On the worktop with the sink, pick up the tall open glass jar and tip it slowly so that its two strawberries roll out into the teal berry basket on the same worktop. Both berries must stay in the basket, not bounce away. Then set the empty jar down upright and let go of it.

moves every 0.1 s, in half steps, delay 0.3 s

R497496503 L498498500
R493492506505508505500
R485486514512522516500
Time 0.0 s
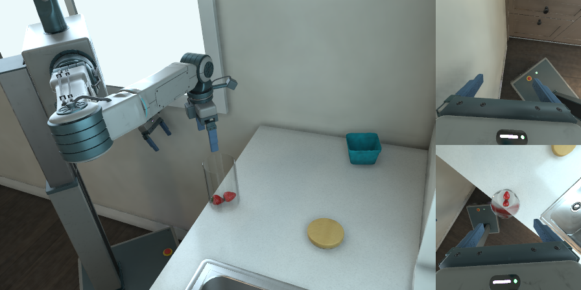C535 R474654479500600500532500405110e423592405 L408748622541590487461505408110e299699603

R475476524524540531500
R463466536532554550500
R455456546538562565500
R452450548537564578500e505522497
R454448548533556587500
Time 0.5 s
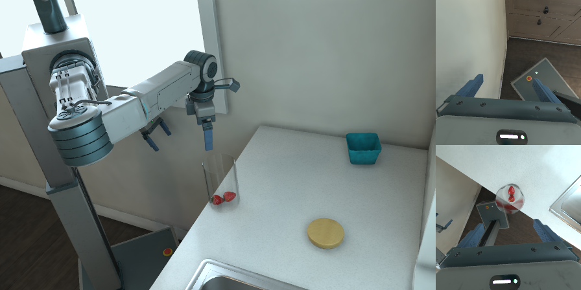C535 R471651482488599511515513402110e422594405 L408748622541590487461505408110e299699603

R458446547528548590500
R463444544524538591500
R468444538522530593500
R473444533521520596500
R477444526519508598500
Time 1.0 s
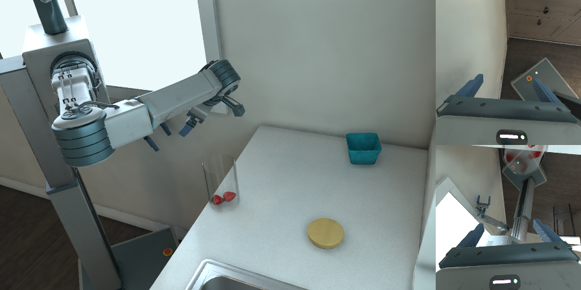C535 R461641492446569549458528414110e423594405 L408748622541590487461505408110e299700603

R482446521516498593500
R486456518514492575500
R489468513511490553500
R491480506507492529500
hold
